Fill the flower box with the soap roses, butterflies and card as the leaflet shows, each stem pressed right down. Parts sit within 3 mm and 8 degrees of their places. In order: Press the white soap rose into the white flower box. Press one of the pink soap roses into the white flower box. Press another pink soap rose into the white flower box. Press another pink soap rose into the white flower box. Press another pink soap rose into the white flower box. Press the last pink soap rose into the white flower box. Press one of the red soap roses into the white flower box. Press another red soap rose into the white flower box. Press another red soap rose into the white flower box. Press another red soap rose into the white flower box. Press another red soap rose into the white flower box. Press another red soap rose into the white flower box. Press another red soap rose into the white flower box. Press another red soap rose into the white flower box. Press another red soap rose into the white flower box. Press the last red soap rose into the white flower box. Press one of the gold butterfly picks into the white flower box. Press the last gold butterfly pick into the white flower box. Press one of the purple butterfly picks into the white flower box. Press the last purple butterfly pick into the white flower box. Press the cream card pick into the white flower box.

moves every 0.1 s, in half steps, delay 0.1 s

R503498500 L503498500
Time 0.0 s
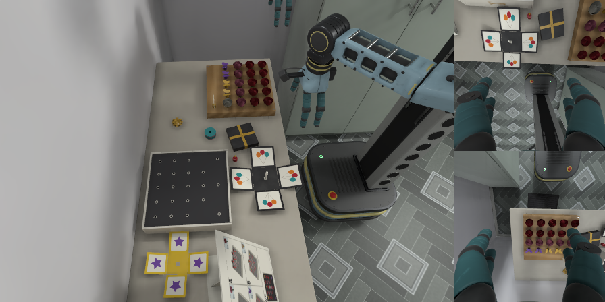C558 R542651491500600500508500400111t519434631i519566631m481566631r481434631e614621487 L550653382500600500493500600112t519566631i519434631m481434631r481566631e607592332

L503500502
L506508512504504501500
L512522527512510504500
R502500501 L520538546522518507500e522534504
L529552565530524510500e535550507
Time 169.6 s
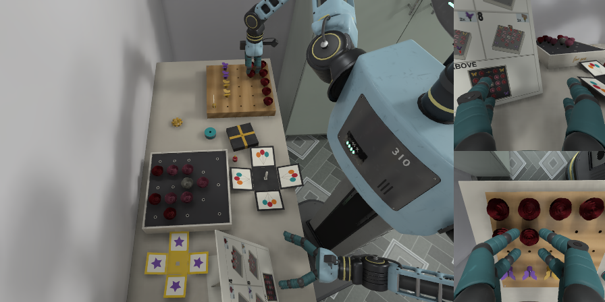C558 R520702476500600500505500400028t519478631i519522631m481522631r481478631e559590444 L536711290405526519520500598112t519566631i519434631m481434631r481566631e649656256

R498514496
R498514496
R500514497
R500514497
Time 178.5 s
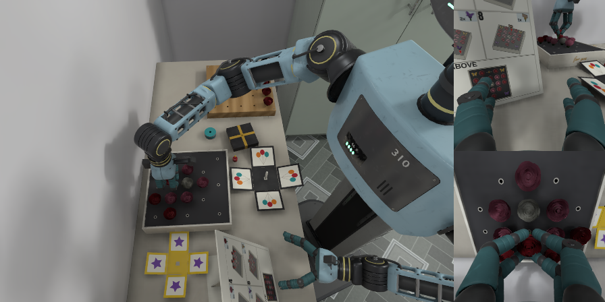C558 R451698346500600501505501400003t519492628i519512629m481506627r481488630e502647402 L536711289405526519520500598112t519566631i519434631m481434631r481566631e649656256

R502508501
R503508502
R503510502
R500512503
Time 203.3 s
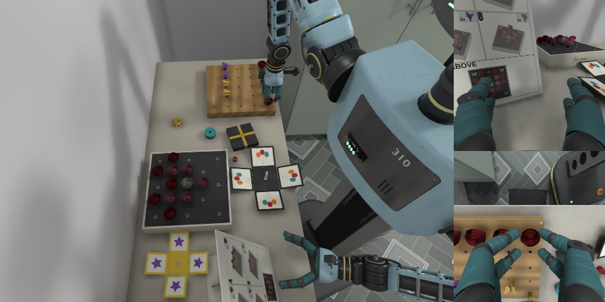C558 R536702438500600500506500400027t518478631i519522631m481522631r481478631e527572429 L536711290405526519520500598112t519566631i519434631m481434631r481566631e649656256

R500504497
R501510496
R501512496
R501514498
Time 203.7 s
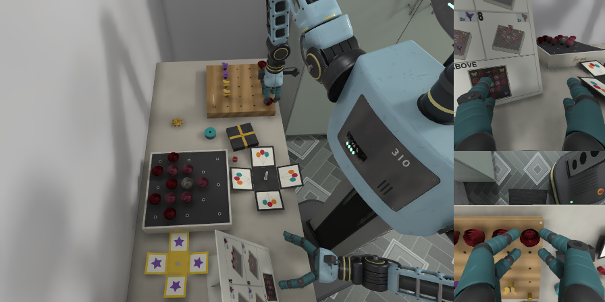C558 R535704437500600500506500400027t518478631i519522631m481522631r481478631e525574429 L536711290405526519520500598112t519566631i519434631m481434631r481566631e649656256

R498514499
R500514500
R500514500
R501512498
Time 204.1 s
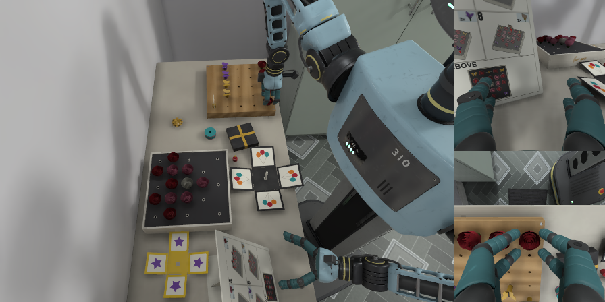C558 R535706437500600500506500400027t518478631i519522631m481522631r481478631e524576430 L536711290405526519520500598112t519566631i519434631m481434631r481566631e649656256

R500512497
R500512500
R499512502
R500510500
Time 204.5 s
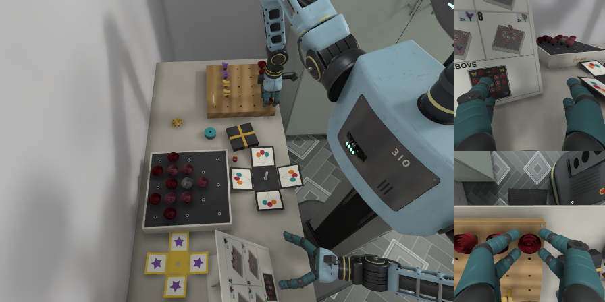C558 R535708437500600500506500400027t518478631i519522631m481522631r481478631e522579430 L536711290405526519520500598112t519566631i519434631m481434631r481566631e649656256

hold
hold
hold
hold
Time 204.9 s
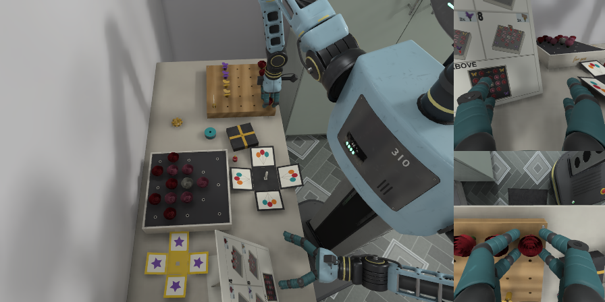C558 R535710438500600500506500400027t518478631i519522631m481522631r481478631e521580431 L536711290405526519520500598112t519566631i519434631m481434631r481566631e649656256

hold
hold
R500498497
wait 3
Rt500510500i500489500m500489500r500511500
Rt500502499i500496499m500496499r500505499
Rt500503500i500497500m500497500r500504500
Rt500504500i500496500m500496500r500505500
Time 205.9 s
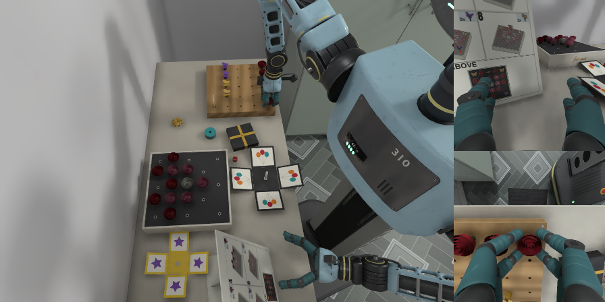C558 R535710437500600500506500400016t518484631i519517631m481517631r481484631e521580431 L536711290405526519520500598112t519566631i519434631m481434631r481566631e649656256

Rt500503501i500496501m500496501r500504501
Rt500504500i500496500m500496500r500504500
Rt500501499i500497498m500497498r500504498
Rt500505498i500492497m500492497r500509496
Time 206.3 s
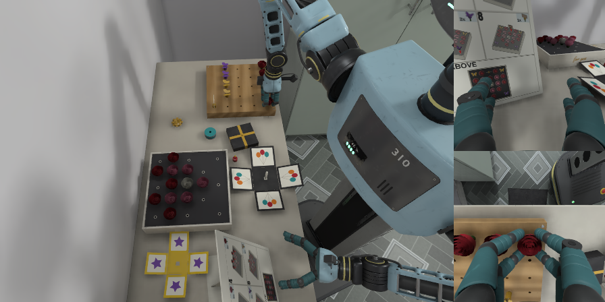C558 R535710437500600500506500400013t518485631i519515632m481515632r481486632e521580431 L536711290405526519520500598112t519566631i519434631m481434631r481566631e649656256

Rt500508497i500488495m500487495r500513494
Rm500488495
R498494499
R498486499t500503498m500493497
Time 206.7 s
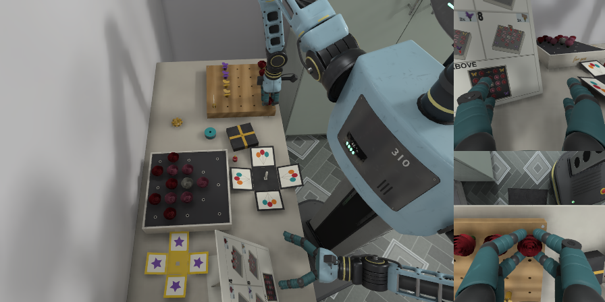C558 R535710437500600500506500400007t518490630i519513630m481510629r481488630e521580431 L536711290405526519520500598112t519566631i519434631m481434631r481566631e649656256

R500472497
R500460497m500496498
R498444496
R496430495e546430472
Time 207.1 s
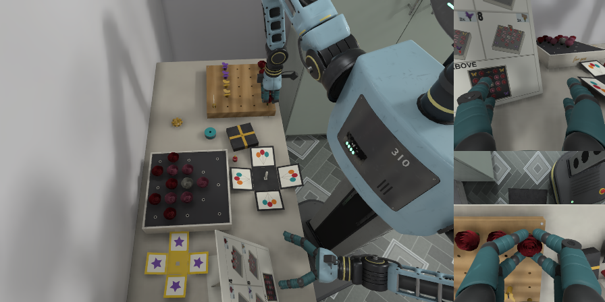C558 R535706437500600500506500400005t519491628i519513630m481507628r481489630e523576429 L536711290405526519520500598112t519566631i519434631m481434631r481566631e649656256

R492422484
R478422460
R467436437e465442411
R469460436e502458448
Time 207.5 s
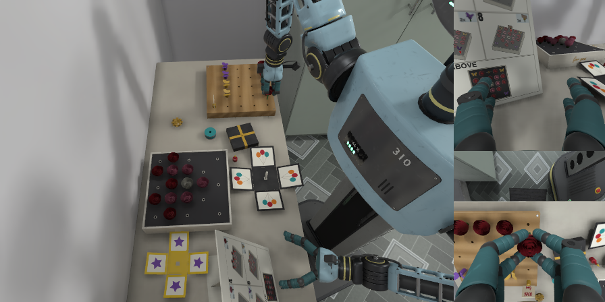C558 R533693435500600500506500400005t519491628i519513630m481507628r481489630e526563421 L537711290405526519520500598112t519566631i519434631m481434631r481566631e649656256

R476482446497500498500e531474489
R481494468e535488507
R488498486499500502500
hold
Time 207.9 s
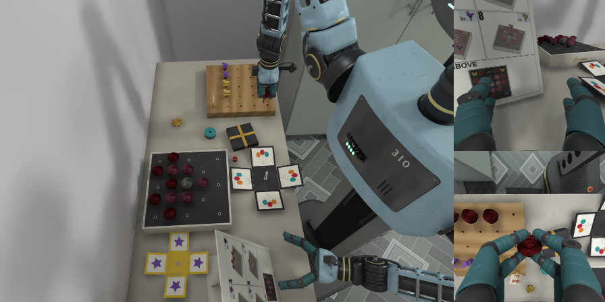C558 R528688425501600499506499400005t519491628i519512630m481507628r481489630e529557415 L536711289405526519520500598112t519566631i519434631m481434631r481566631e649656256

hold
hold
hold
hold
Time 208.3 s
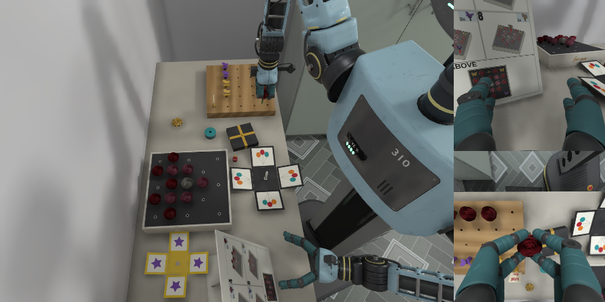C558 R527688425500600499505499400005t519491628i519512630m481507628r481489630e531557416 L536711289405526519520500598112t519566631i519434631m481434631r481566631e649656256

hold
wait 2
Re505500504
hold
Re508500506
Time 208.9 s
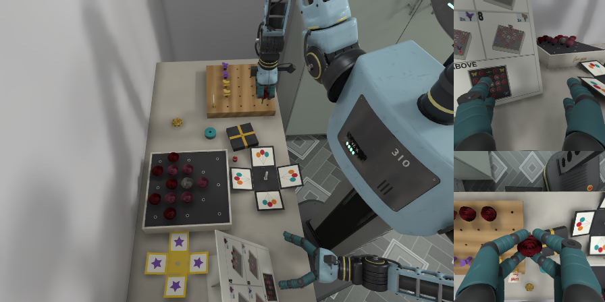C558 R527688425500600499506499400005t519491628i519512630m481507628r481489630e531557416 L536711289405526519520500598112t519566631i519434631m481434631r481566631e649656256

hold
Re509500504
hold
Re509500504
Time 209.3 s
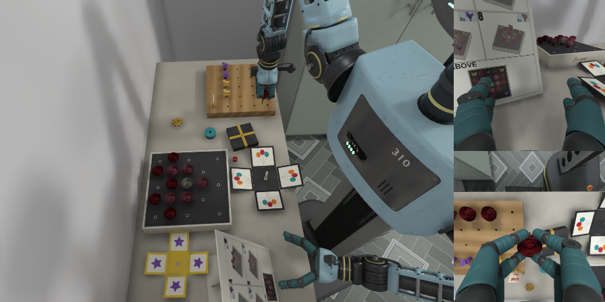C558 R527688425500600499506499400005t519491628i519512630m481507628r481489630e532557417 L536711290405526519520500598112t519566631i519434631m481434631r481566631e649656256

hold
Re508500506
Re510500507
Re514500508
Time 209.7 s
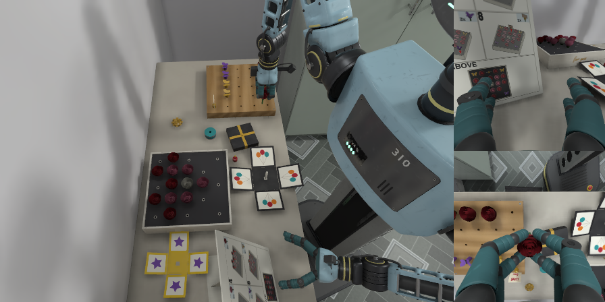C558 R527688425500600499506499400005t519491628i519512630m481507628r481489630e533557417 L536711290405526519520500598112t519566631i519434631m481434631r481566631e649656256

Re516502509
Re520502510
Re529502515
Re543506523
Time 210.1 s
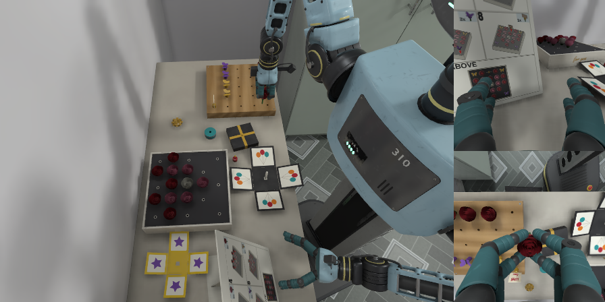C558 R527688425500600499506499400005t519491628i519512630m481507628r481489630e536557419 L536711290405526519520500598112t519566631i519434631m481434631r481566631e649656256

R500498500e566510533
R496498512e569516535
R491498526
R486500545
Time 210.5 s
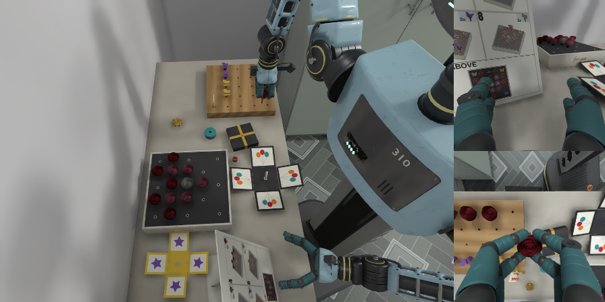C558 R527688427500600499506499400004t519491628i519512630m481507628r481489630e548560425 L536711290405526519520500598112t519566631i519434631m481434631r481566631e649656256

R481500558
R471502571
R463504575
R439502554e500536530
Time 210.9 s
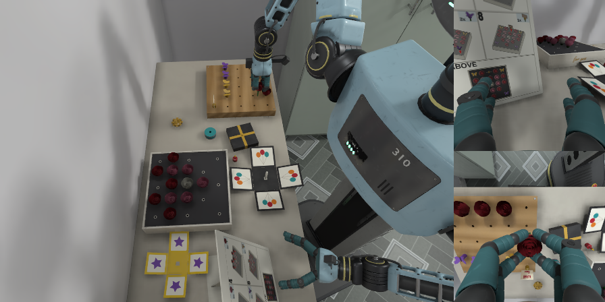C558 R522688438500600499506499400004t519492628i519512630m481507628r481489630e555565431 L536711290405526519520500598112t519566631i519434631m481434631r481566631e649656256

R411498518
R391496475e448526516
R384494444503500500500
R386492428
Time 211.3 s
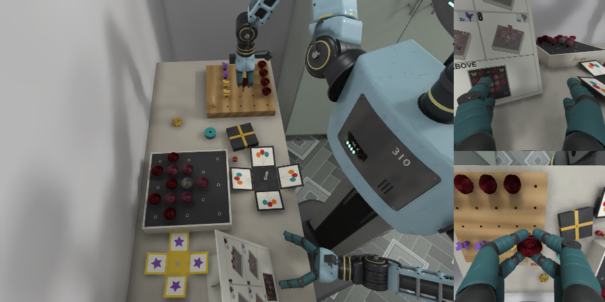C558 R508688439501600499506499400004t519492628i519512630m481507628r481489630e551569434 L536711290405526519520500598112t519566631i519434631m481434631r481566631e649656256

R391492425
R399492418e442536511
R405494410
R414496402
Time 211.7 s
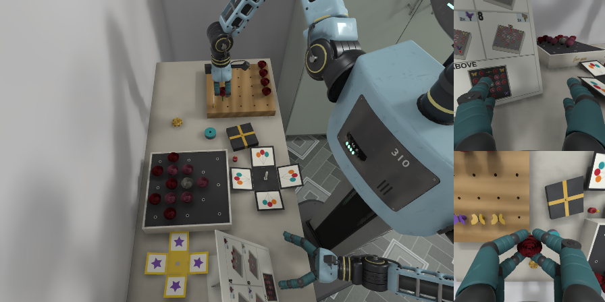C558 R489687426502600500506500400004t519492628i519512630m481507628r481489630e539574435 L536711290405526519520500598112t519566631i519434631m481434631r481566631e649656256

R423498396
R435496390
R447494384
R458498380
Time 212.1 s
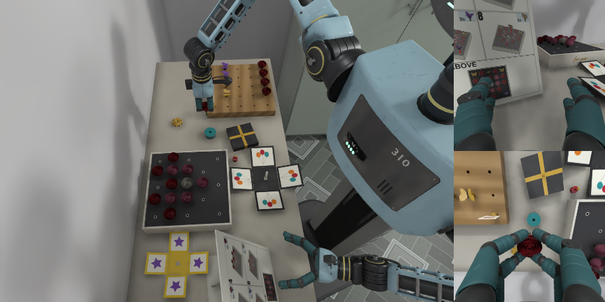C558 R475686408501600501506500400004t519492628i519512630m481506627r481489630e529583437 L536711290405526519520500598112t519566631i519434631m481434631r481566631e649656256

R465502378
R473504384e481716508
R479498389
R485494385
